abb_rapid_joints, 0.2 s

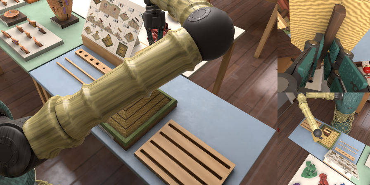R joints 139 52 38 99 -62 -101 5, 653 -456 286, -37 -18 -91, 43 -90 1, 13. Torso joints 621. Base. Camera -172 -583 877, 68 16 -72, 24 -97 0
MoveAbsJ [139.0,52.5,37.6,98.5,-62.3,-101.2,4.5], vmax, fine, tool0;
g_MoveTo 12.6;
Set_torso [620.8];
Set_base [0.0,0.0,0.0];

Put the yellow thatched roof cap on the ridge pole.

MoveAbsJ [142.1,51.7,38.4,104.1,-62.1,-101.7,0.8], vmax, fine, tool0;
g_MoveTo 6.9;
Set_torso [622.0];
